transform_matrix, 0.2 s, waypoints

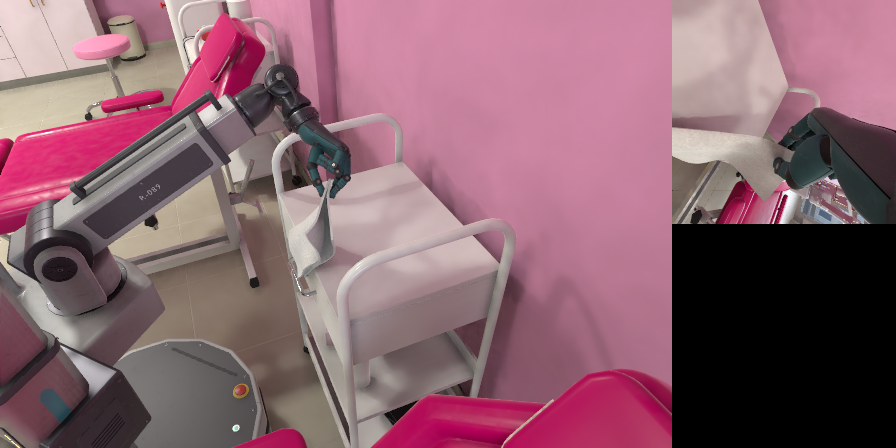R 348 -436 933, -70 -16 -69, 38 -91 -18, 4, tips 15 40 120, 23 59 122, 7 59 123, -8 28 64, -17 31 56. Camera -300 -795 1453, 68 36 -63, 42 -90 -7
matrix: 0.601 0.381 -0.703 0.348 0.389 -0.907 -0.159 -0.436 -0.698 -0.178 -0.694 0.933; gripper: 0.004; thumb: 0.015 0.040 0.120; index: 0.023 0.059 0.122; middle: 0.007 0.059 0.123; ring: -0.008 0.028 0.064; little: -0.017 0.031 0.056

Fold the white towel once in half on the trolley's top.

matrix: 0.604 0.392 -0.694 0.365 0.380 -0.907 -0.182 -0.471 -0.701 -0.154 -0.696 0.927; gripper: 0.000; thumb: 0.017 0.054 0.114; index: 0.022 0.052 0.120; middle: 0.006 0.049 0.119; ring: -0.008 0.028 0.063; little: -0.017 0.031 0.057
